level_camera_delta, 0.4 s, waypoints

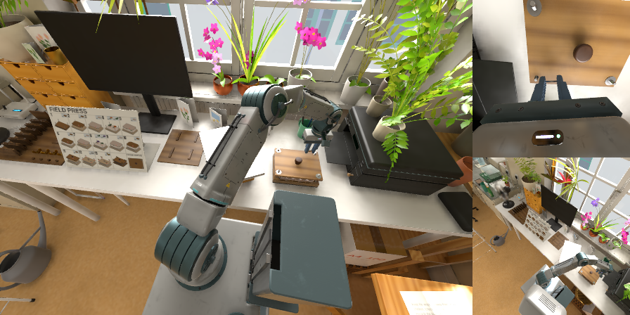R 349 669 553, 0 100 0, -100 0 -2, 22. Base. Head -80 53. Camera 773, 0 80 61, 100 0 0

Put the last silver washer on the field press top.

R489515495500500500495 B500500500
